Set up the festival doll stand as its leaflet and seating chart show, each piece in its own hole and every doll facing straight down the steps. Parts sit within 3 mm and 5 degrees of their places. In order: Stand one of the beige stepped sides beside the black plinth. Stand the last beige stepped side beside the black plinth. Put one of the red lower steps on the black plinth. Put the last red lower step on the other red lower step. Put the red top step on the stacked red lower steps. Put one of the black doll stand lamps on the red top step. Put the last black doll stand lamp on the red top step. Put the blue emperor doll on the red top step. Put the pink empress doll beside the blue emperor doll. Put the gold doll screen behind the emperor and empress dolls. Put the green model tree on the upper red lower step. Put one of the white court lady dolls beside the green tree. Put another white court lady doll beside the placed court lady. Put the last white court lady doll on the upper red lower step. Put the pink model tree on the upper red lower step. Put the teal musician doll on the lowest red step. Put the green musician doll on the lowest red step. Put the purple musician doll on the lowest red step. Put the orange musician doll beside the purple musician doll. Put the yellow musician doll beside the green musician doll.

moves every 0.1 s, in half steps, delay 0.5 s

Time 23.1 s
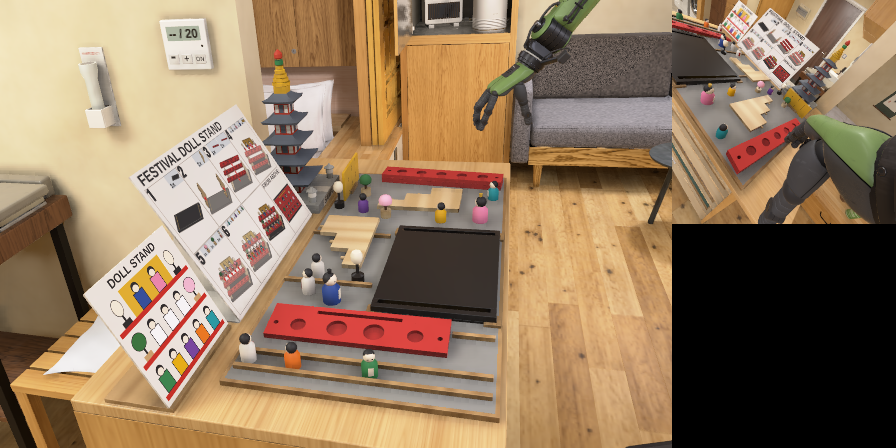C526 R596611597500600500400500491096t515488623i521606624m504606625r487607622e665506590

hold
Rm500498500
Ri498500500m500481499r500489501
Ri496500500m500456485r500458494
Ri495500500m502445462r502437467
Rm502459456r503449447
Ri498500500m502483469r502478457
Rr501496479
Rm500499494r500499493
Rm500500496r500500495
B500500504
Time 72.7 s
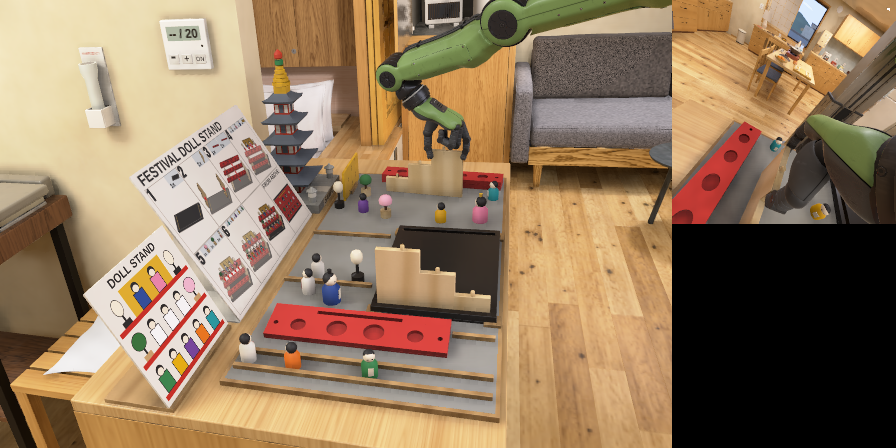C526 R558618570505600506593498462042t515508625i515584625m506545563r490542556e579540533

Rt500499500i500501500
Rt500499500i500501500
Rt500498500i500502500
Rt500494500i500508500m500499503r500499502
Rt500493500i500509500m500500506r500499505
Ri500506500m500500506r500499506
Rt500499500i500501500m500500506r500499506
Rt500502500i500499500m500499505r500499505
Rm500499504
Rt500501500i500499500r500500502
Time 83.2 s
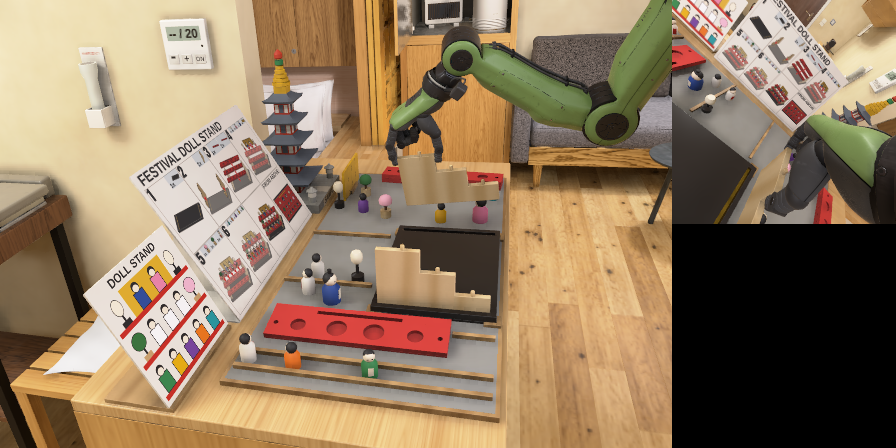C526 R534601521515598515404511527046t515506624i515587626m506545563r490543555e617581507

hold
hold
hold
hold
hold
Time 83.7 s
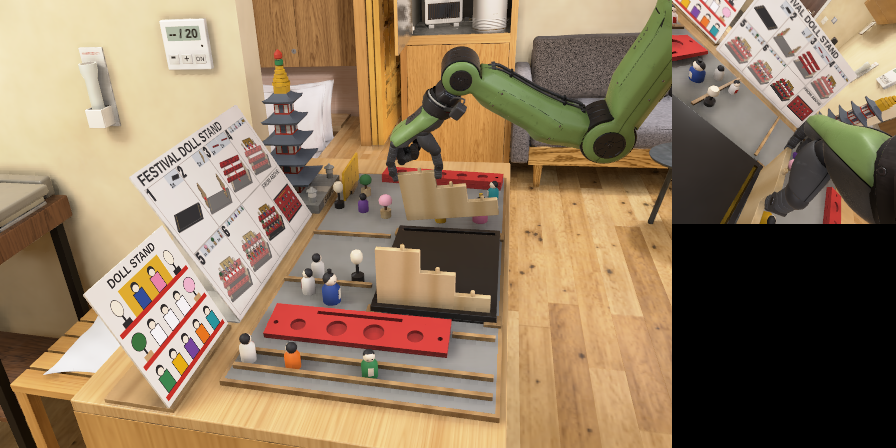C526 R534610521515598515404511527046t515506624i515587626m506545563r490543555e617590507

R498500492497502501500t502519499i502481499
R499498484496504502500t502523498i502477498
R499498487496502502500
R502502494i501476497
R501508498t501523498
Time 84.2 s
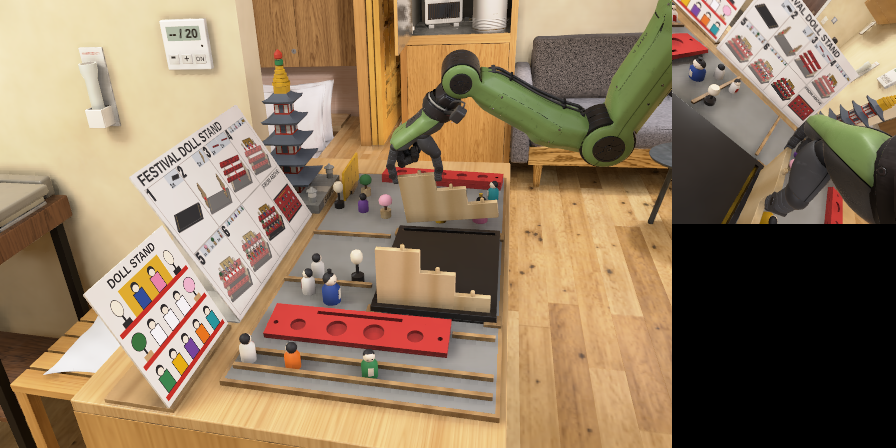C526 R534610521515598515404511527046t515506624i515587626m506545563r490543555e617590507

R502512501
R502512501
R502508501
R502504501
hold
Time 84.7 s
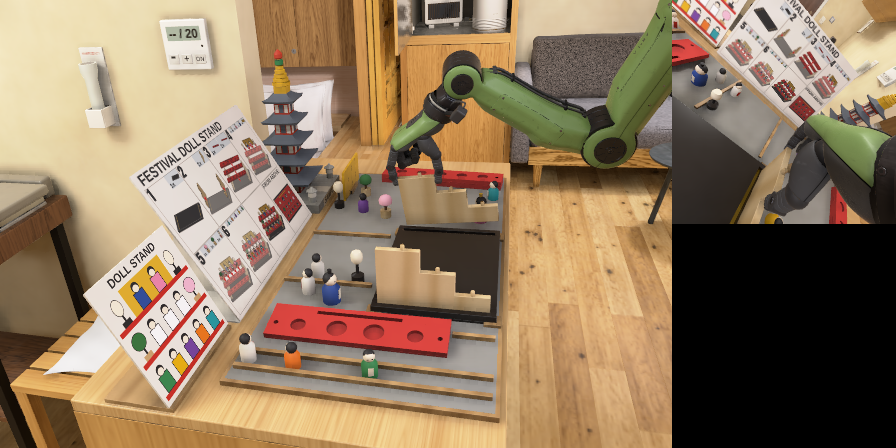C526 R534611519514598513404510528045t516506624i514587625m506545563r490543555e617591505

hold
hold
hold
hold
R500500500t499524498i503477498
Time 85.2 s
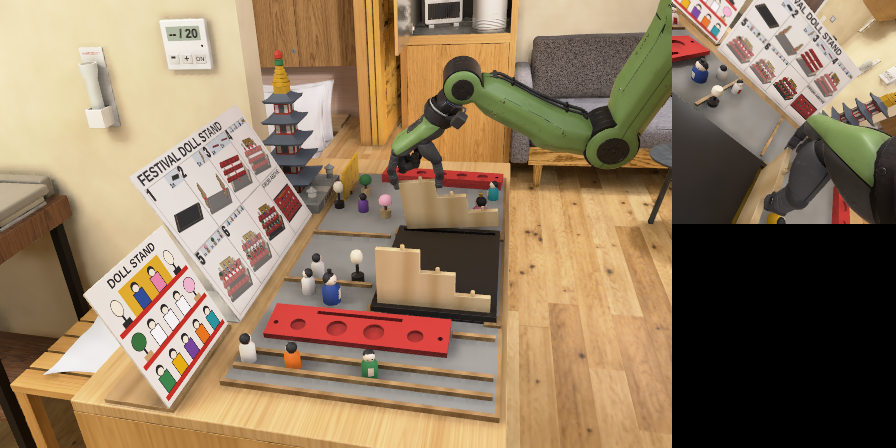C526 R534613520514598513404510528045t516506624i514587625m506545563r490543555e618591505

R500502500
hold
R503502499
hold
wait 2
R497502491497500501500
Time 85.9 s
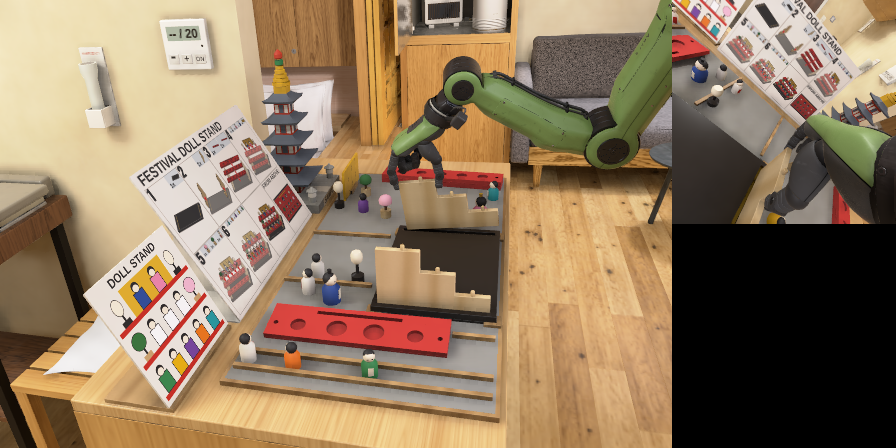C526 R534613520514598513404510528045t514506624i515587625m506545563r490543555e618591505

R495504482494500501500t502523498
R494502484
R497500491
R497500493498500499500
R497500491497502501500
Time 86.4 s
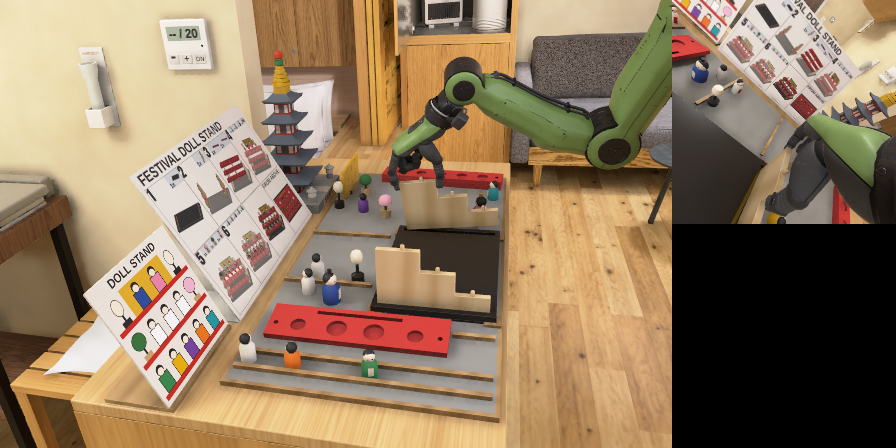C526 R534613519513598512404510528045t514506624i515587625m506545563r490543555e618592505

R496500488497502501500
R496502488497500501500
R497504493
R497506501
R500506510503500499500
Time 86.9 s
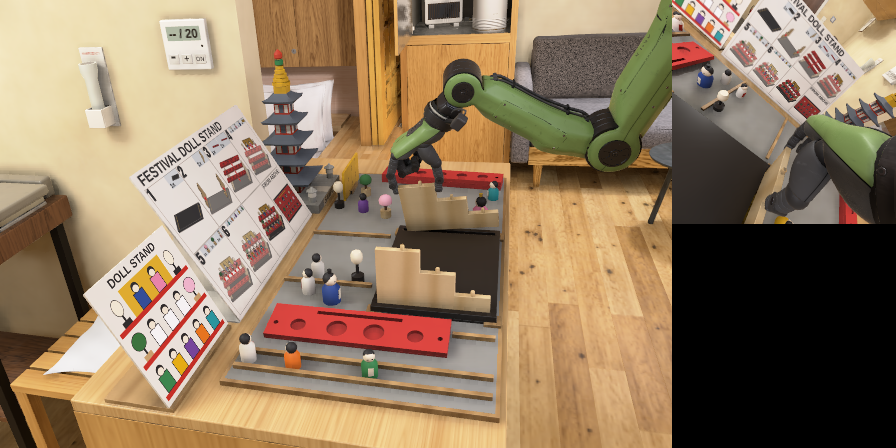C526 R533614516513599510404510527045t514506624i515587625m506545563r490543555e618592503

R502504518504500498500t503524498
R504500522506500499500
R503500524506500499500
R503500524506500499500
R501500520504500498500
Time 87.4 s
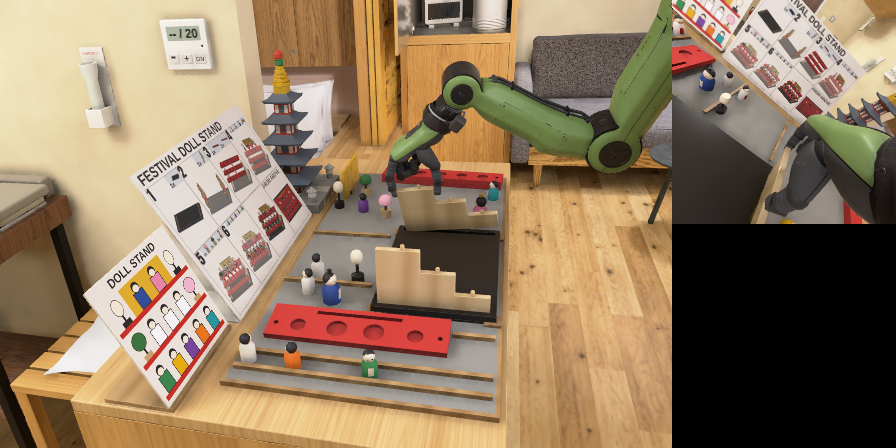C526 R532615515513599508404510528045t514506624i515587625m506545563r490543555e617592502

R497500515504500498500
R492498512
R495500507502500504500
R504502501502500508500
R513504499502500511500
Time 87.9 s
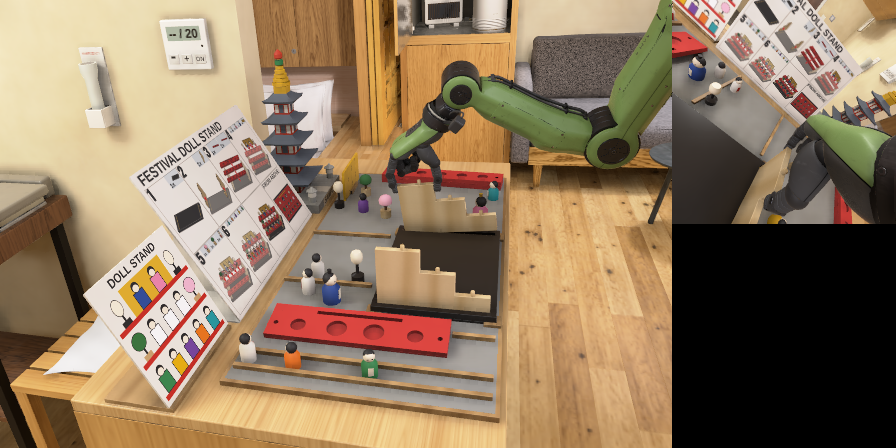C526 R533615521514598513405510528045t516506624i516587625m506545563r490543555e618591506

R513504499501500513500
R513506499501500513500
R511504498501500513500
R508502498
R504502501501500503500
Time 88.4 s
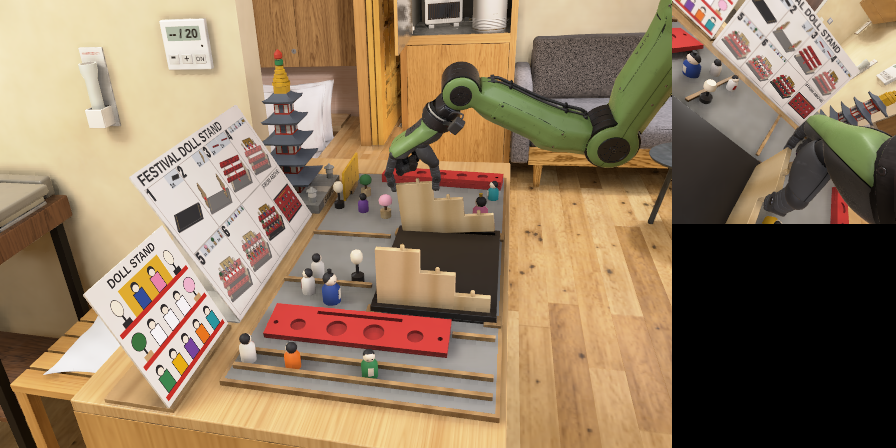C526 R534615523511598515404506528046t516506624i516587625m506545563r490543555e621592507

hold
hold
hold
Rt501512500i500488500
Rt500499500i500499500
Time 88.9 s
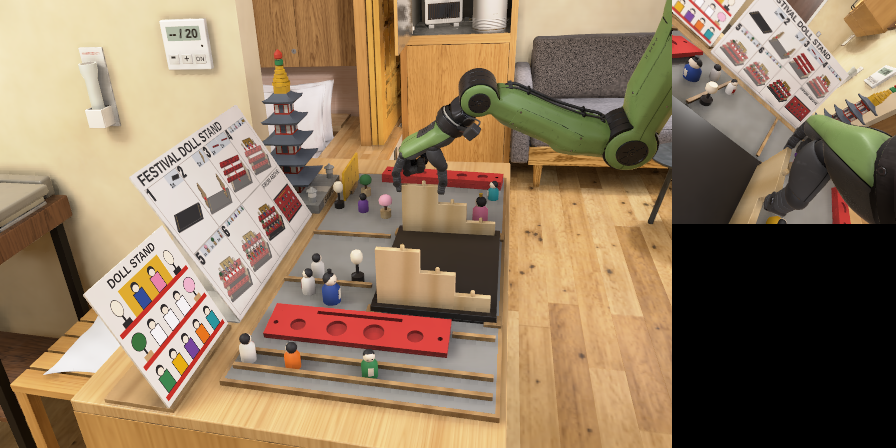C526 R536616522503599515404498528045t516506624i516587625m506545563r490543555e627593507

Rt500498500i500501500
Rt500497500i500503500
Rt500497500i500503500
Rt500493500i500508500m500499503r500499503
Rt500495500m500499506r500499505
Ri500504500m500498507r500499505
Rm500499507r500499505
Rm500500505r500499505
R500496500r500499504
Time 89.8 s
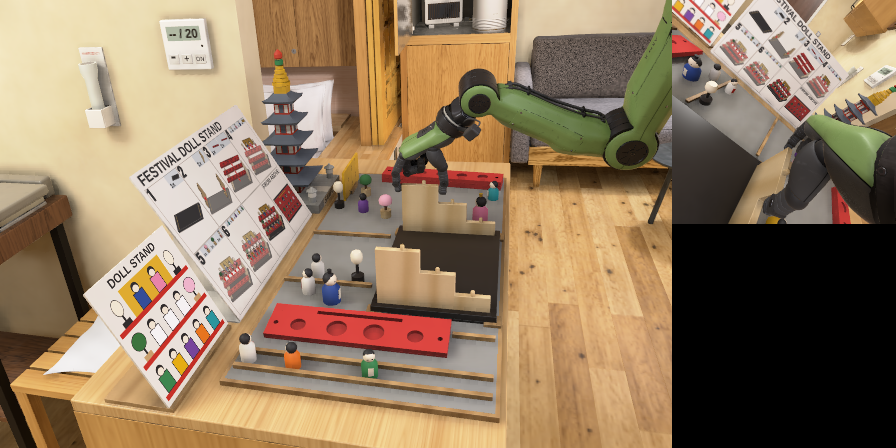C526 R536616522503599516404498528051t515502624i515590625m506545563r490543555e627593508

R500488500r500499503
R498468499502500501500m500500501
R497442498503500499500
R497440498
R498466499
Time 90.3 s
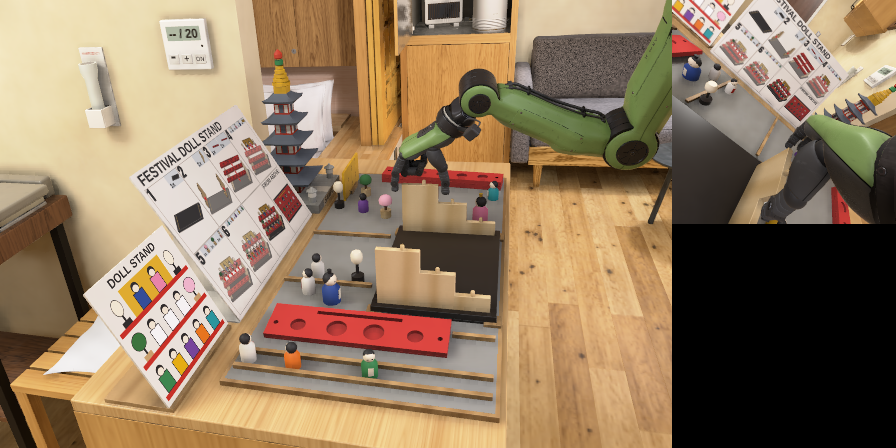C526 R536616522503599516404498528058t515497624i515596625m506543573r490541564e627593508

hold
hold
hold
hold
hold
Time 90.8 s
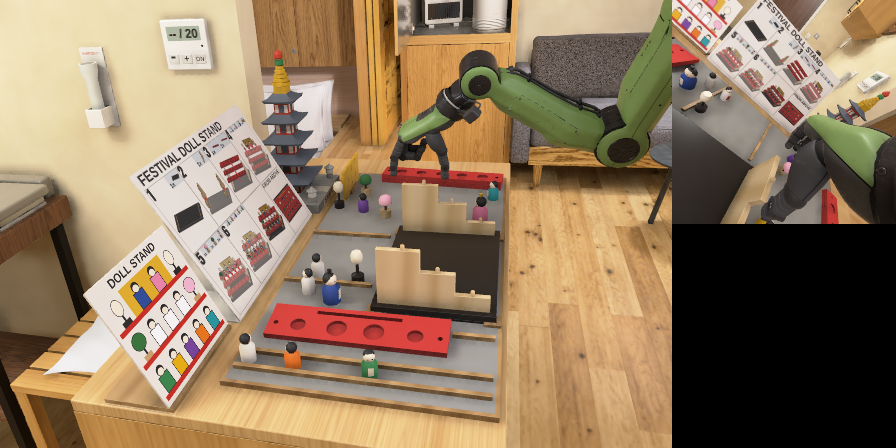C526 R535606522503598517404498528058t515497624i515596625m506543574r490540566e623592509

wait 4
Rm500500501
Rt500498500i502503500m499501512
Rt500495500i505506500m498514535
Rt500492499i507508499m499537546
Rt500493499i506506499m501557536
Rm502548516
Rm502528502
Rm500511499
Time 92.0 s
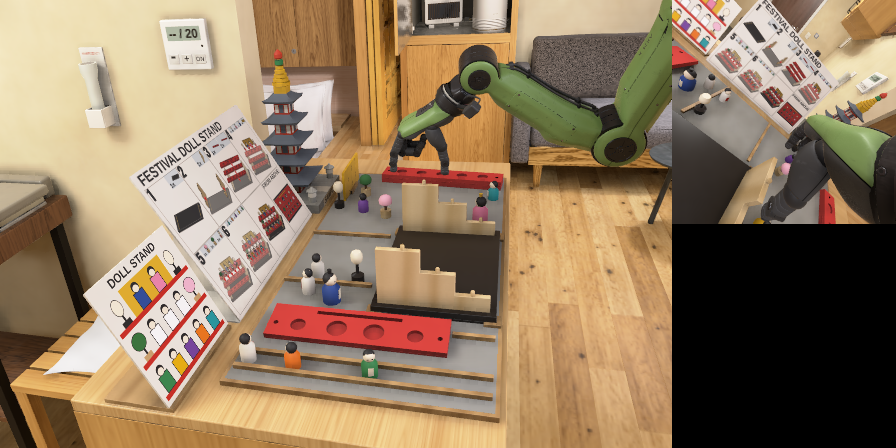C526 R535606522503598517404498528060t515496624i517598625m506543582r490540566e623592509

hold
hold
B500500504
B500500515
R497500501 B500500525
